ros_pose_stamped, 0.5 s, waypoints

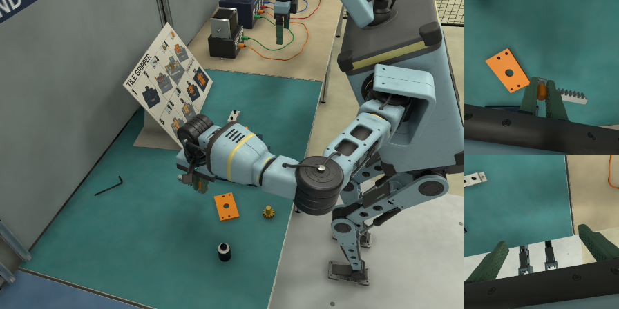R 409 -139 256, 0 0 -100, 0 -100 0, 110. L 511 480 96, 9 0 -100, 98 -15 9, 13. Base. Camera 176 1073 880, 26 -66 -70, -95 -30 -7
right_pose: {position: {x: 0.4094, y: -0.1391, z: 0.2556}, orientation: {x: -1.000, y: 0.000, z: 0.000, w: 0.000}}
right_gripper: {position: 0.1100}
left_pose: {position: {x: 0.5113, y: 0.4796, z: 0.0959}, orientation: {x: 0.759, y: 0.650, z: 0.035, w: 0.028}}
left_gripper: {position: 0.0132}
base: {forward: 0.0000, left: 0.0000, turn_left: 0.000}

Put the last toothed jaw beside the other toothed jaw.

right_pose: {position: {x: 0.4094, y: -0.1391, z: 0.2559}, orientation: {x: -1.000, y: 0.000, z: 0.000, w: 0.000}}
left_pose: {position: {x: 0.4891, y: 0.4312, z: 0.1275}, orientation: {x: 0.883, y: 0.464, z: 0.061, w: 0.033}}
left_gripper: {position: 0.0003}
